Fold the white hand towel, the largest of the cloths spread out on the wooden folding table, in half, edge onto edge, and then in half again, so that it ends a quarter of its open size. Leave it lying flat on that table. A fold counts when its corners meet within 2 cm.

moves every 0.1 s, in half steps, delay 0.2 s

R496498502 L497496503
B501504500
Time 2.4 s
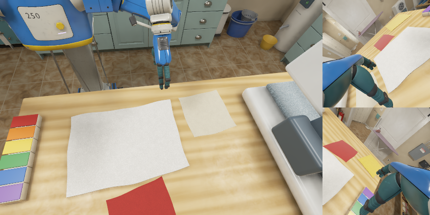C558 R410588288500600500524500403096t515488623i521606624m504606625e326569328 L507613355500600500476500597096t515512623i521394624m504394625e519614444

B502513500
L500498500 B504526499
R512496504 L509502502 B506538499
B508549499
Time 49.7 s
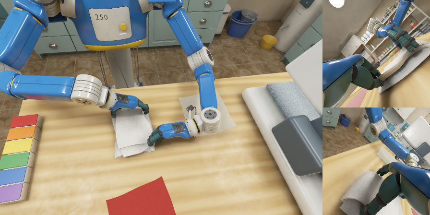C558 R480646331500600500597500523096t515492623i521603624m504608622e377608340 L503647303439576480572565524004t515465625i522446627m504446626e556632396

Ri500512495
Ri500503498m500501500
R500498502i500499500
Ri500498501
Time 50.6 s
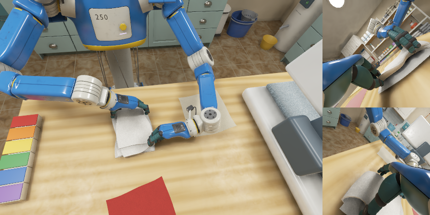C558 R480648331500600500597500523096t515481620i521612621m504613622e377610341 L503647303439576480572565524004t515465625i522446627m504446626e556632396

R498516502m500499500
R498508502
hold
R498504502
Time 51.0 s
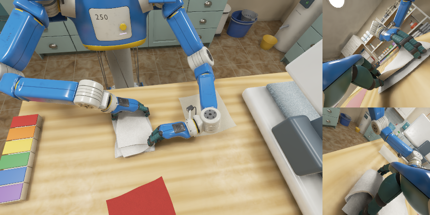C558 R480651331500600500597500523096t515481620i521613620m504614621e377611341 L503647303439576480572565524004t516465625i522446627m504446626e556632396

Rm501498501
Rt501500499 L498498498
L497498493500502500500
Ri500499500 L494498489500504500500
Rm501497501 L493496486500506500500
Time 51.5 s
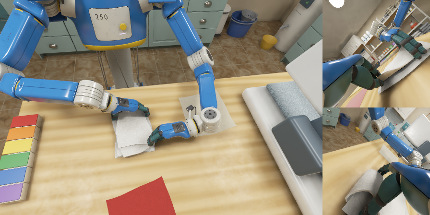C558 R480652331501600500597499523096t515481619i521613620m504614621e377611342 L503647303439576480572565524004t516465625i522446627m504446626e556632396

L493496484500506498500
Rm501498500 L494496482500506498500
Rt500504502i500496502m501498501 L494496482500506500500
Rt500508503i500494502m501497501 L495496485498506500500
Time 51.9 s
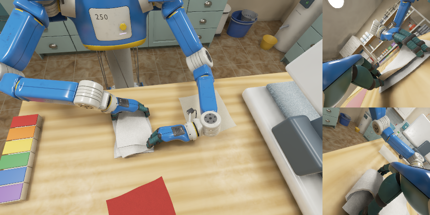C558 R480652331501600500597499522096t516481619i521612620m503613621e377612342 L502647300438576482573564522004t516465626i522447626m504446626e553630392

Rt500510503i500493502m501496501 L494498489
Rt500507502i501495502m501496501 L496496489498502500500
Rt500503501m501498501 L499498494500502500500
Rt500501500i502498501 L501496496
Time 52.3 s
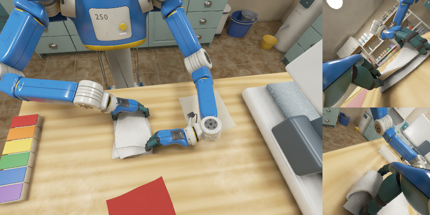C558 R480652331501600500598499522096t516487621i519608621m503611621e377612342 L501647297438577484574564518004t516465626i522447626m504446626e550628387

Rt500499500i502499501
Rt500498500i502500501
Rt500497499i502500500m501499501
hold
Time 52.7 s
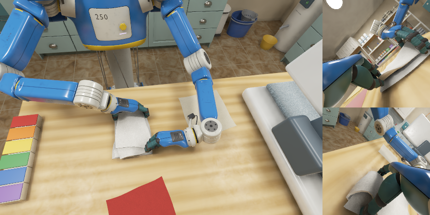C558 R480652331501600500598499522096t515486621i520609622m503612622e377611342 L501647297437577485574564518004t516465626i522447626m504446626e550627386

hold
Rt500499500
R497498503500498500500t500499500
R497488503
R495472503500498498500t500499500i501500501 L498496500
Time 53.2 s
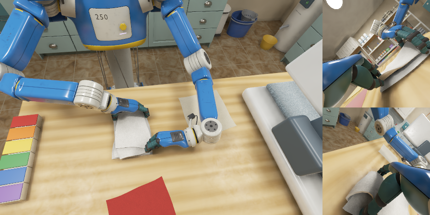C558 R480652331501600500597499522096t515484620i520610621m503612622e377612342 L501647297437577485574564518004t516465626i522447626m504446626e550627386

R494450499501500494500
R487432495502500492500t500498499i500502499m501502499 L499498504
R472416486502502490500i500502498
R457412472503502488500
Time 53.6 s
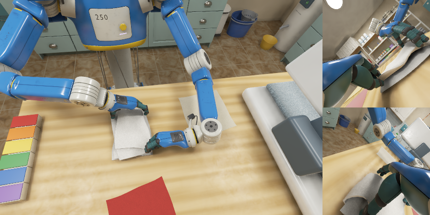C558 R479643330504600501597496523096t515482620i521610622m504611622e375609341 L501647297437577485574564518004t516465626i522447626m504446626e550627386

R439426454503502486500
R426448438503500486500i500501500
R422472425503500486500
R424490420503502488500
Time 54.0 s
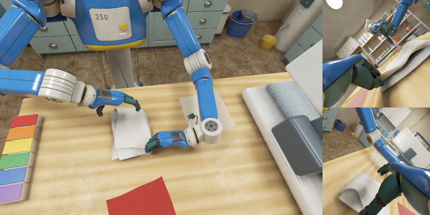C558 R470630324512599502597488522096t515481619i521612620m504613622e369605342 L501647297437577485574564518004t516465626i522447626m504446626e550627386

R428504417503502488500
R433510415503502488500
R444514422503502488500e502504500
R457514435502502490500
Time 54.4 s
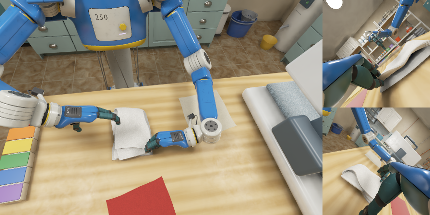C558 R454629305522598505595478520096t515481619i521613620m504613622e362606347 L501647297438577485574564518004t516465626i522447626m504446626e550627386

R468510450
R480506469501500496500
R489500483
hold
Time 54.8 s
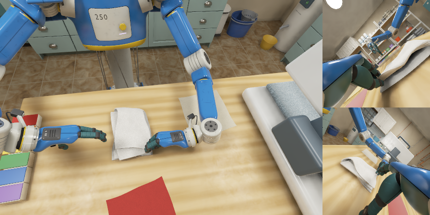C558 R448632294527596506594472519096t515481619i521613620m504613622e363607346 L501647297438577485574564518004t516465626i522447626m504446626e550627386

hold
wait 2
L502494502
L502492502t500491497i499505498m500500499
L505490503t499505499i500488501m500488500
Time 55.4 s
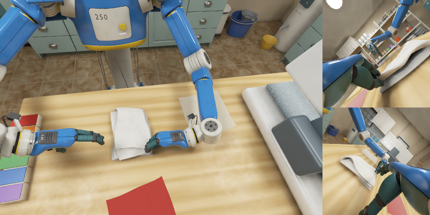C558 R447632293527596506594472519096t515481619i521613620m504613622e363607346 L501647297438577485574564518004t516465626i522447626m504446626e550627386

L511490505t499519499i499477499m500480500
L520486511t499522500i499478500m500478500
L525482516500500498500t500516499i499484498m500484499
L520470529502500490500i500492499
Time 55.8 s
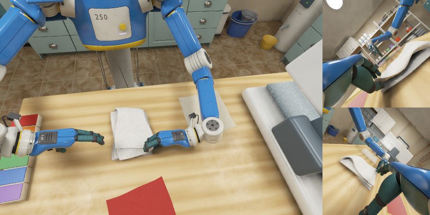C558 R447632293527596506594472519096t515481619i521613620m504613622e363607346 L502646297438577485574564518029t515476625i521431626m504431626e551627386

L507456543504500482500
L489450561506500475500t500501500
L471450574507500469500e554474534
L457458583507500467500e551468530
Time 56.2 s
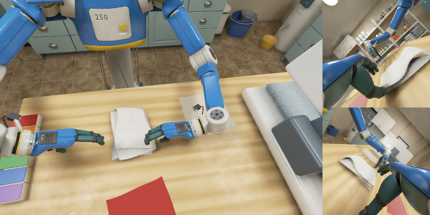C558 R447632293527596506594472519096t515481619i521613620m504613622e363607346 L505640303444582486579558519052t515486624i521420625m504420625e557626391

L449466583507500467500e541464519
L441476581507502469500e529464508
L438482578509502467500
L434492576509500467500
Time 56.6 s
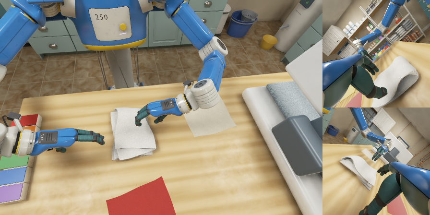C558 R447632293527596506594472519096t515481619i521613620m504613622e363607346 L497633319465593491590536522052t515487624i521420625m504420625e567620398

L433500571507500469500
L438512560506500473500
L447520546506500475500
L461528528507500479500
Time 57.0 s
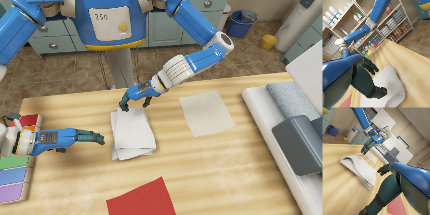C558 R447632293527596506594472519096t515481619i521613620m504613622e364607346 L484633334488599496596512524052t515487624i521420625m504420625e569612394

L477532511503502484500
L491532496502502492500
L501528486
L506524481
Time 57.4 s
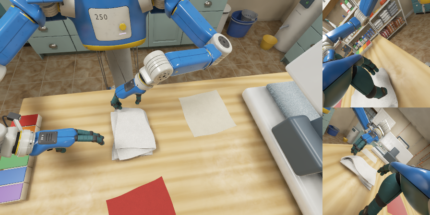C558 R447632293527596506594472519096t515481619i521613620m504613622e364607346 L478639338500600500597500523052t515487624i521420625m504420625e566611390

L507522479500500500500
L506522481
L504520482
L503516488
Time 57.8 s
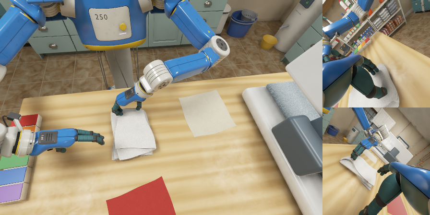C558 R447632293527596506594472519096t515481619i521613620m504613622e364607346 L479644333500600500597500523052t515487624i521420625m504420625e564613389

L504512493
L502508498
L502504498
hold
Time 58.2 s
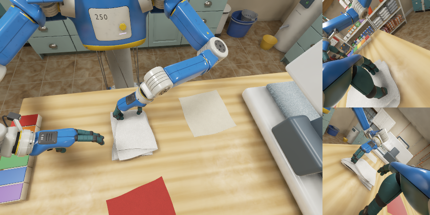C558 R447632293527596506594472519096t515481619i521613620m504613622e363607346 L480648331500600500597500523052t515487624i521420625m504419625e563615389

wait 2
R515500505500500498500t500504503i500494503m500495503 Lt499499500
R528502510499500496500 Lm499500501
R546508516499498494500t500506503i500495503m500495503
R553510520502498492500t500507503i500496502m500494502
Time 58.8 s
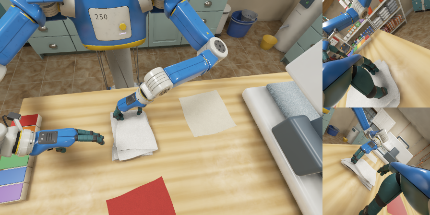C558 R448632293528596506594472519096t515482620i521611621m504612622e364607346 L480648331500600500597500523052t516487624i521420625m504420625e562615389

R558516523502498490500t500506502i500496502m500494501
R557522521502498490500t500505501i500495501m500495500 L502502500
R555528520502498490500t500506501m500496500
R551530519502498490500t500503501i500497500m500495500
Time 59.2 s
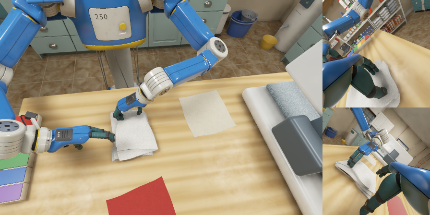C558 R458634297532594507592467520096t515489623i521605625m504604626e368611345 L480648331500600500597500523052t515487624i521420625m504420626e562615389

R543532518502498490500t500506500i500500499m500495500
R534532514502498492500i500502499m500495500 Lt499499501
R523526509501500494500i500504498m500495500
R513520507499500496500t500504500i500504498m500495500
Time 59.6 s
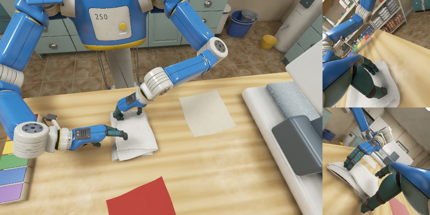C558 R468640301538592509589461521087t515495625i521596627m505598625e373617346 L480648331500600500597500523052t515487624i521420625m504420626e562615389

R507512506t500505500i500505498m500495500 Lt499499500
Rt500505500i500509498m500495500
Rt500505500m500495500
Rt500505500m500495500 Lt499499499
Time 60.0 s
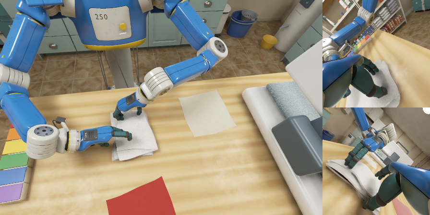C558 R471645302541591509588458521077t515501624i521595627m505592625e375621347 L480648331500600500597500523052t515487625i521420625m504420626e562615389

Rt500505500m500495500
Rt500504500m499495500
Rt500504500m499495500 Lm500500499
Rt500504500m500495500
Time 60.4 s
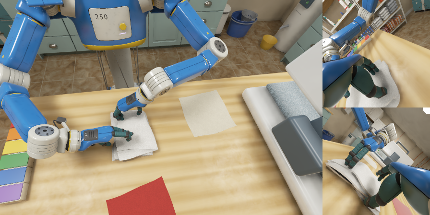C558 R472645302541591509588458521070t515508624i521602626m505585625e375621347 L480648331500600500597500523052t515487624i521420625m504420626e562615389

Rt500504500m500495500
R500500500t500503500m500495500 Lt499500500
R502504500t500503500m500495500 Lm500500501
R502508500t500503500m500495500e502498498
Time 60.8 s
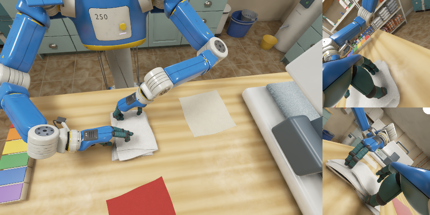C558 R472645302541591509588458521063t515512624i521602625m504579625e375621347 L480648331500600500597500523052t515487624i521420625m504419625e562615389

R502510502t500498500m500495500 Li501500501
R500508500m500495500
R500506498m500495500
R501502494m500495500
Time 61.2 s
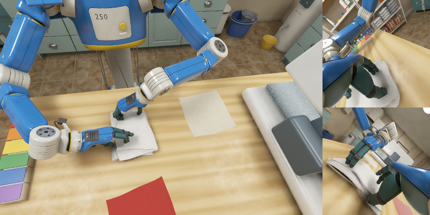C558 R472647302541591509588458521059t515514624i521602625m504572625e375621347 L480648331500600500597500523052t515487624i521420626m504419625e562615389

R503498488m500495500 Li500500499
R505496485m500495500 Lt500499500
R506496483m500495500
R504498482m500495500 Li499500500
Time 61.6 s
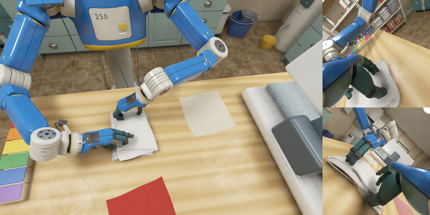C558 R472648301541591509588458521058t515512624i521602625m504567625e376621347 L480648331500600500597500523052t515487624i522420626m504419625e562615389

R503498484m500495500
R503498486m500495500
R503498488m500495500
R502498492m500494500 Lm499500500
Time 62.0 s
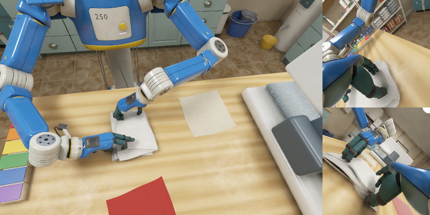C558 R473648297541591510588458521054t515512624i521602625m504560626e379620345 L480648331500600500597500523052t515487624i521420625m504420625e562615389

R501498496m500494500
Rm500494500
Rm500494500
Rt500501500m500499500
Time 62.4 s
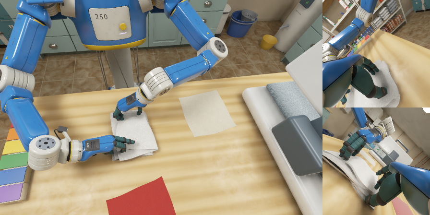C558 R473648295541591509588458521051t515512624i521602625m504553626e381620345 L480648331500600500597500523052t515487624i521420625m504420625e562615389

Rt500509499i500496501m500498498
Rt500505500i500497500m500497499
Rt500505500m500497500
Rt500504501 Lm500501501
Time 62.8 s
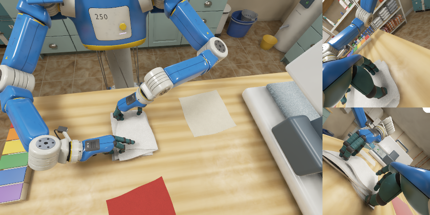C558 R473648295541591509588458521046t515514624i521600626m504549625e381620345 L480648331500600500597500523052t515487624i521420625m504420625e562615389

R500494502t500492500i501491499m500527502
R496484501m500535502
R494474507m500531499 Lt500500501
R493464515i500497498 Li501500500
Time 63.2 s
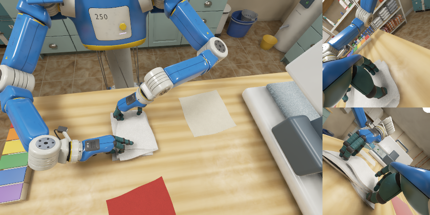C558 R473648296541591509588458521041t515518625i521593628m504553626e380620345 L480648331500600500597500523052t515487624i521420625m504420626e562615389

R495464523
R496466526
R499478522
R499488512 Lt499499499i499500500m501499499
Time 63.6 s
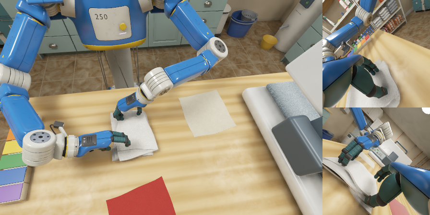C558 R472642298541591509588458521059t515510624i521584625m504583625e377618345 L480648331500600500597500523052t515487625i522420625m504420626e562615389

R499496504
hold
hold
Lm500500501
